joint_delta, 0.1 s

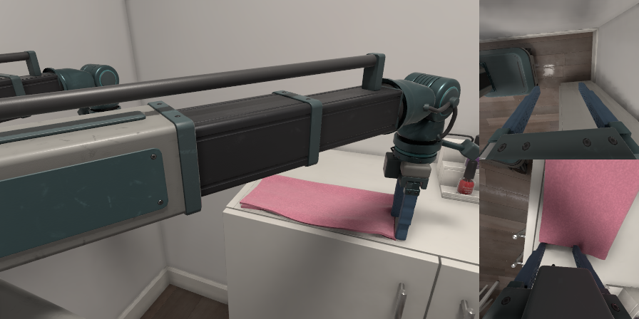R joints 35 126 126 3 -87 -133, 599 -545 817, 6 1 -100, 99 14 6, 56. L joints -8 58 52 0 -90 -82, 557 100 817, 0 0 -100, 100 0 0, 79. Torso joints 566. Camera 28 -496 1175, 82 39 -41, 42 -91 -3

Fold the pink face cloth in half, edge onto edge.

R499500500501501500501 T507
